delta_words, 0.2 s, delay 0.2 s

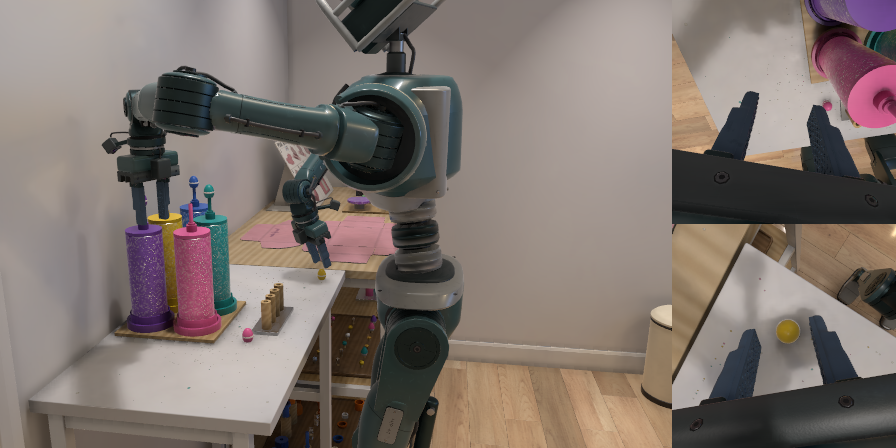R -40 534 1657, 28 94 19, 56 0 -83, 43. L -354 301 1218, 1 100 0, 56 0 83, 43. Base. Camera 587, 0 25 97, 100 0 0

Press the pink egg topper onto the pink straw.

R down 33 near 1 L right 0 tipaway 0 B500500500
